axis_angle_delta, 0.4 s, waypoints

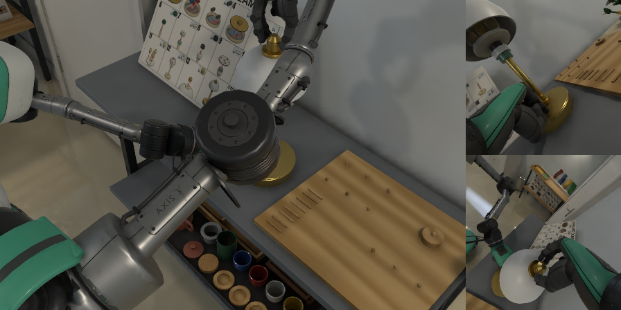R 613 -117 313, 1 -1 -100, 9 100 -1, 27, tips 15 26 125, 24 68 126, 6 68 126, -10 40 66, -22 40 59. L 574 -95 22, 46 -24 -86, -76 40 -52, 0, tips 21 -44 80, 17 -51 125, 6 -44 75, -10 -40 66, -23 -39 60. Base. Camera -13 -540 770, 55 45 -71, 64 -77 1

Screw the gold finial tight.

right position: 0.3 -0.1 -0.1; rotation: 0.04 0.99 -0.16 0.2; gripper: 1.8; thumb: 0.0 0.6 0.0; index: 0.0 -0.7 0.0; middle: 0.0 -0.6 0.0; ring: 0.0 0.0 -0.1; little: 0.1 0.0 0.1
left position: 0.1 0.2 -2.1; rotation: 0.55 0.82 0.13 1.9; thumb: 0.1 0.0 0.0; index: 0.1 0.6 -0.3; middle: 0.0 0.0 -0.1; ring: 0.0 0.0 0.1; little: 0.0 0.0 0.0
base: 0.0 0.0 0.0
